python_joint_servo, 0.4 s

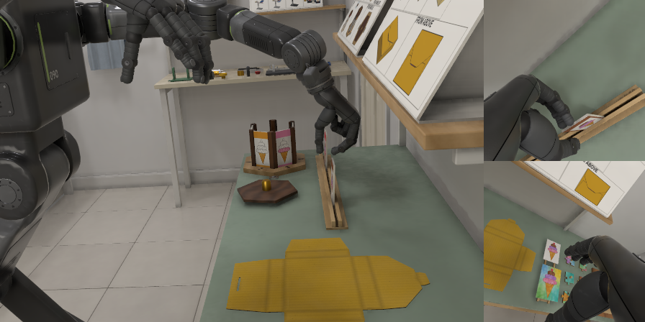R joints 82 77 -46 132 -103 102 -118, 360 -332 1162, 0 0 -100, 97 -26 0, 96, tips 15 -12 123, 21 106 124, 4 106 125, -13 107 122, -28 104 102. L joints 90 13 -107 60 78 -61 51, 610 71 911, -24 4 -97, -97 2 24, 15, tips 13 -18 124, 20 -47 120, 7 -49 120, -9 -38 59, -21 -38 54. Torso joints 335. Camera 522 -1020 1259, -10 95 -31, 99 7 -9
right.servo_j([1.424, 1.345, -0.806, 2.306, -1.803, 1.786, -2.058])
right.gripper.move(0.096)
right.move_thumb(0.015, -0.012, 0.123)
right.move_index(0.021, 0.106, 0.124)
right.move_middle(0.004, 0.106, 0.125)
right.move_ring(-0.013, 0.107, 0.122)
right.move_little(-0.028, 0.104, 0.102)
left.servo_j([1.568, 0.229, -1.865, 1.047, 1.365, -1.058, 0.896])
left.gripper.move(0.015)
left.move_thumb(0.013, -0.018, 0.124)
left.move_index(0.020, -0.047, 0.120)
left.move_middle(0.007, -0.049, 0.120)
left.move_ring(-0.009, -0.038, 0.059)
left.move_little(-0.021, -0.038, 0.054)
torso.move(0.335)

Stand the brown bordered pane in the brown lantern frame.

left.servo_j([1.564, 0.214, -1.863, 1.025, 1.364, -1.064, 0.909])
left.gripper.move(0.014)
left.move_index(0.020, -0.045, 0.120)
left.move_middle(0.006, -0.046, 0.118)
left.move_ring(-0.010, -0.038, 0.059)
left.move_little(-0.021, -0.038, 0.055)
